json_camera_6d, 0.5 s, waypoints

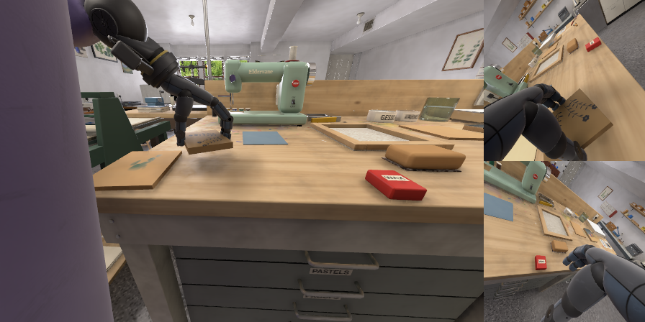R 161 -87 61, 0 92 40, 74 -27 62, 83, tips 17 -11 104, 26 92 107, 7 92 107. L -77 -50 326, 2 91 41, -91 19 -37, 74, tips 17 4 106, 26 -86 107, 7 -87 107. Camera 143, 0 -92 -40
{"right": {"position": [0.161, -0.087, 0.061], "rotation": [-0.676, -0.292, 0.677, 0.737, -0.268, 0.621], "gripper": 0.083, "thumb": [0.017, -0.011, 0.104], "index": [0.026, 0.092, 0.107], "middle": [0.007, 0.092, 0.107]}, "left": {"position": [-0.077, -0.050, 0.326], "rotation": [0.417, 0.362, -0.833, -0.909, 0.188, -0.373], "gripper": 0.074, "thumb": [0.017, 0.004, 0.106], "index": [0.026, -0.086, 0.107], "middle": [0.007, -0.087, 0.107]}}

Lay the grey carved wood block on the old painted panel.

{"right": {"position": [0.161, -0.088, 0.061], "rotation": [-0.676, -0.292, 0.676, 0.737, -0.269, 0.620], "gripper": 0.083, "thumb": [0.017, -0.011, 0.104], "index": [0.026, 0.092, 0.107], "middle": [0.007, 0.092, 0.107]}, "left": {"position": [-0.165, -0.046, 0.310], "rotation": [-0.091, 0.398, -0.913, -0.996, -0.015, 0.093], "gripper": 0.060, "thumb": [0.018, -0.021, 0.107], "index": [0.026, -0.067, 0.107], "middle": [0.007, -0.076, 0.108]}}
